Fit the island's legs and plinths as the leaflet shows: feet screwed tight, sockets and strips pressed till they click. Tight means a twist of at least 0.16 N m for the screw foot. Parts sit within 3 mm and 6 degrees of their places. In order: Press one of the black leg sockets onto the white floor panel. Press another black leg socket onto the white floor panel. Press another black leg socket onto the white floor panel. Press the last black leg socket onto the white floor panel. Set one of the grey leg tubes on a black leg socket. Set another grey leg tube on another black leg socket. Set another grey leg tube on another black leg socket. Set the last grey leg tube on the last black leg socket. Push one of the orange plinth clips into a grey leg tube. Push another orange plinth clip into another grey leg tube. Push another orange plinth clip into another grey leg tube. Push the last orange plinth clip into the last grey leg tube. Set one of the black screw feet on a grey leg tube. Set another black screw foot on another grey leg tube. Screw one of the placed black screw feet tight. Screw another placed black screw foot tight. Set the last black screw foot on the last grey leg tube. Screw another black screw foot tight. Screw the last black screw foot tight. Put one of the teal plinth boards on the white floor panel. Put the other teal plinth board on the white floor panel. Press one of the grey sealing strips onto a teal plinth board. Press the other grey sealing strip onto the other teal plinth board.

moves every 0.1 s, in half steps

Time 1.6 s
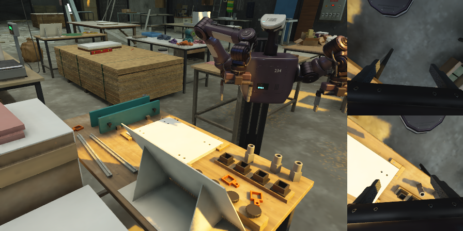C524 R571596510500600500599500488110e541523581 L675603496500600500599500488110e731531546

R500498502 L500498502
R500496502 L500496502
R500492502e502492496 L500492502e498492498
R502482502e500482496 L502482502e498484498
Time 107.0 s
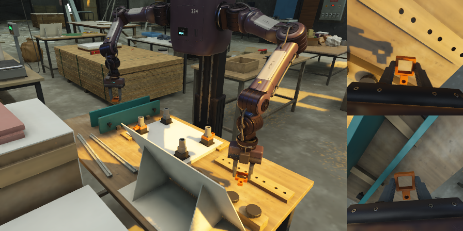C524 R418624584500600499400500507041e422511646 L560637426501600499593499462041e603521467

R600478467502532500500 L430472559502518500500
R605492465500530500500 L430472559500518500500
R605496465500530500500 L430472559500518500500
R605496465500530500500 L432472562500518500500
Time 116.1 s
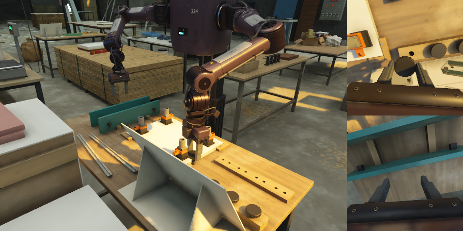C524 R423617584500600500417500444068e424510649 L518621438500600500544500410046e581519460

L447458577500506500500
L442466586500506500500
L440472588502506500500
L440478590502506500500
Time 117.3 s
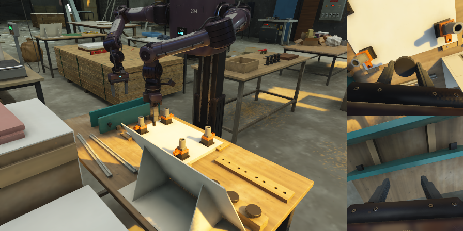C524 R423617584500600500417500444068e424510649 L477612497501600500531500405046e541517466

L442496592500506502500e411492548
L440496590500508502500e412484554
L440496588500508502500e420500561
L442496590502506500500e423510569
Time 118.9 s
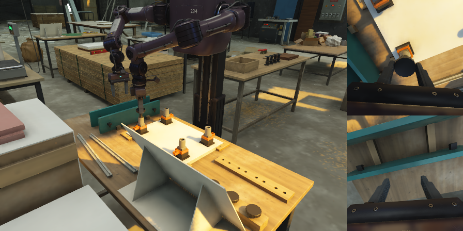C524 R423617584500600500417500444068e424510649 L460618527500600500523500403046e515520486

L502526500
L502516500
L504504500500500500500
hold
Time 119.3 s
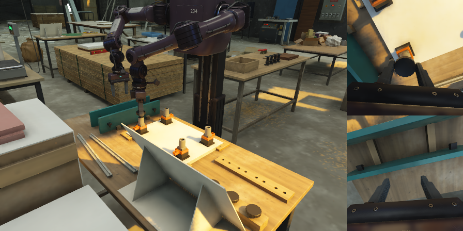C524 R423617585500600500417500444068e424510648 L460621527500600500523500403046e514522487

hold
L502502500500500500522
hold
hold
hold
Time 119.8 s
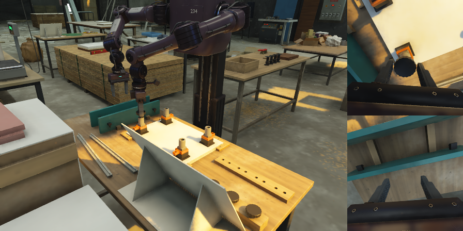C524 R423617584500600500417500444068e424510648 L460621527501600500523500403060e514523487

hold
hold
L504492500
L504468500
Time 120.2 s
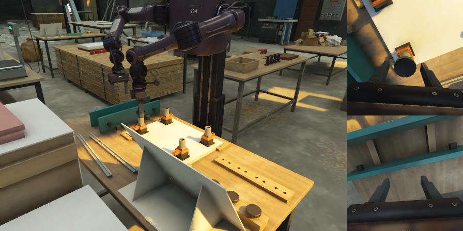C524 R423617584500600500417500444068e424510649 L460621527500600500523500403068e514522487

L506446494
L531460460500494500500e529476462
L555490426500490500500e554486441
R504498498 L566506408500488500500e566492438
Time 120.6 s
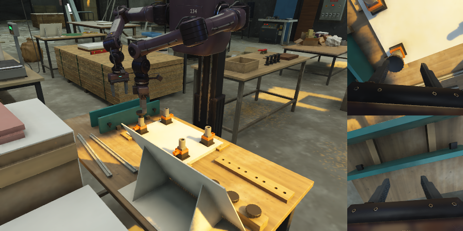C524 R422617585500600500417500444068e424510649 L465614519500600500526500404068e521518479

L566506408500488500500e570494445
L566508410500488500500e576494449
L566510412500488500500e577492455
L564510412500488500500
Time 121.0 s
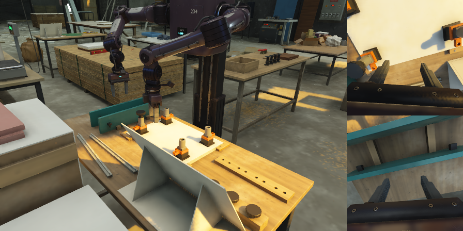C524 R423617584500600500417500444068e424510649 L479616498500600500535500406068e539516467

L564510410500488500500
L566510410500488500500
L566510410500488500500
L564510410500488500500e563490486
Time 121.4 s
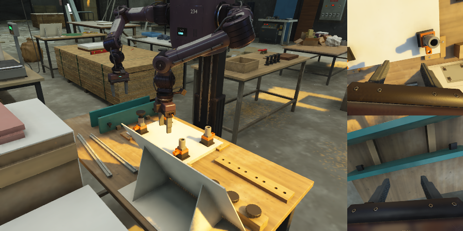C524 R423617584500600500417500444068e424510649 L493618478500600500544500410068e557515460

L564512410500488500500
L564510412498488500500
L566512412498488500500
L566512410500488500500
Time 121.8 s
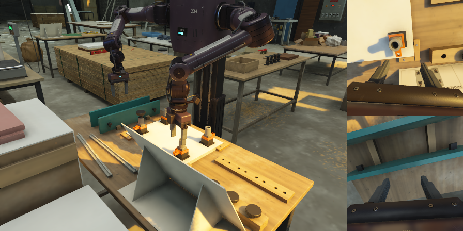C524 R423617584500600500417500444068e424510649 L507621458500600500552500415068e571514459

L566514410500488500500e536496500
L564516412500488500500e530498502
L562516412500488500500e520502501
L564518412500488500500e516506503
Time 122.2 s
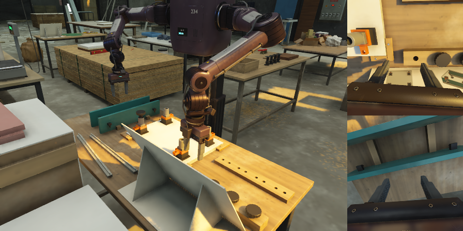C524 R423617584500600500417500444068e424510649 L521625438500600501560500420068e579514459

L562516412498488500500e508510503
L564516412498488500500e500512502
L557516420500490500500e488516501
L537510452500494500500e488510501
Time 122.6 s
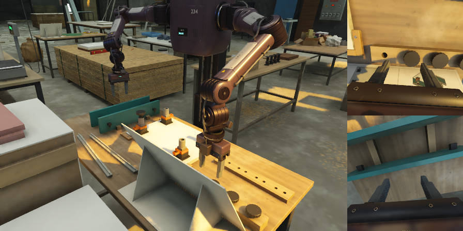C524 R423617584500600500417500444068e424510649 L534629418500600501566500425068e580516459

L513502487
hold
hold
hold
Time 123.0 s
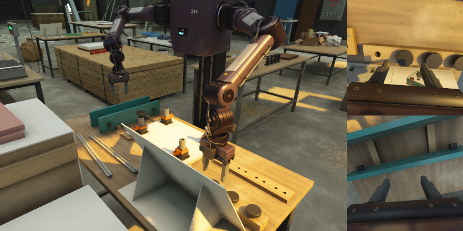C524 R423617584500600500417500444068e424510649 L536629417500600500567500426068e579516459

hold
L502532500
L500560502
L500556504
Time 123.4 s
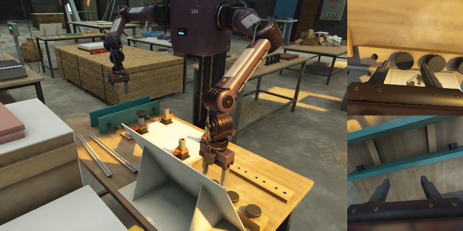C524 R423617584500600500417500444068e424510649 L536636417500600500567500426068e576521460

L500534502
L502516502
hold
hold
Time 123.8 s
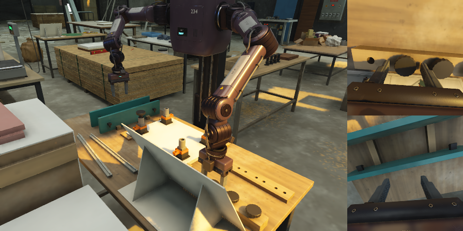C524 R423617584500600500417500444068e424510649 L535641417500600500567500426068e574524460

hold
L502498502500500500460
L502498502500500500460
L502498502500500500460
hold
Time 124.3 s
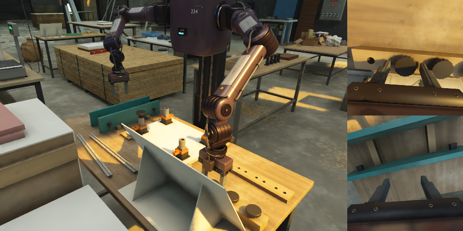C524 R423617584500600500417500444068e424510649 L535641417500600500567500426057e574524460

L502498502498500500460
L502500502498500500490
L502492500500500500490
L502452500500500500490
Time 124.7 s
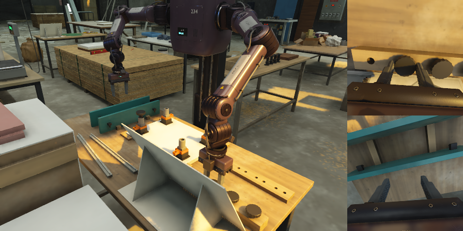C524 R423617584500600500417500444068e424510649 L535640417501600500567499426047e575523460

L500412506e534446494
L494410526500504500500e536444496
L487428549502508500500
L477450575502510500500
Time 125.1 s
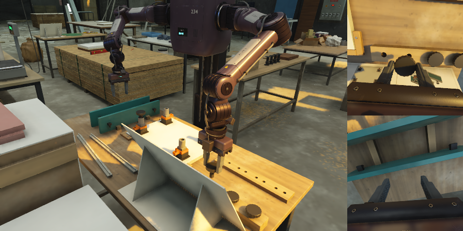C524 R423617584500600500417500444068e424510649 L534623422500600500565500424047e584512460

L470466592500514500500
L467474600500516500500
L465474602502516500500e502490500
L467476604502516500500e492486497
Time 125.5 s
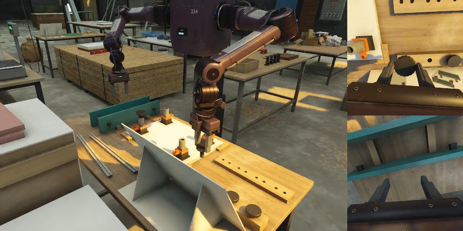C524 R423617584500600500417500444068e424510649 L526616443500600500556500417047e588510460

L467480604500516500500
L467484604500516500500
L465488604502516500500
L467494606502516500500
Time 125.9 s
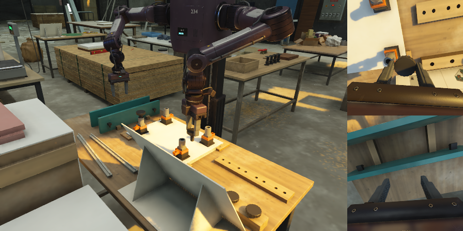C524 R423617584500600500417500444068e424510649 L519613466500600500545500411047e584509459

L467496606500518500500e438504494
L467496606500516500500
L467496604502516500500
L467498606502516500500
